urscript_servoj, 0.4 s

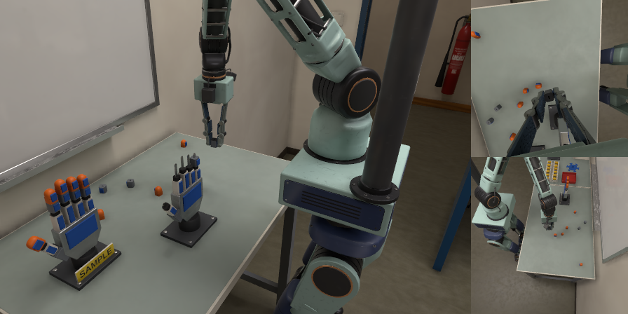R joints -52 39 -70 130 52 48 26, 388 -39 185, 1 0 -100, -98 -19 -1, 21. Torso joints 434. Base. Camera -124 759 644, 42 -77 -48, -87 -49 1
servoj([-0.9111, 0.6730, -1.2194, 2.2684, 0.9077, 0.8331, 0.4577])
rq_move(216)
set_torso([0.434])
set_base([0.000, 0.000, 0.0000])

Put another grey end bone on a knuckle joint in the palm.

servoj([-1.3962, 0.6605, -1.5006, 2.2641, 0.8183, 1.0002, 0.9241])
rq_move(254)
set_base([0.000, 0.000, -0.0001])
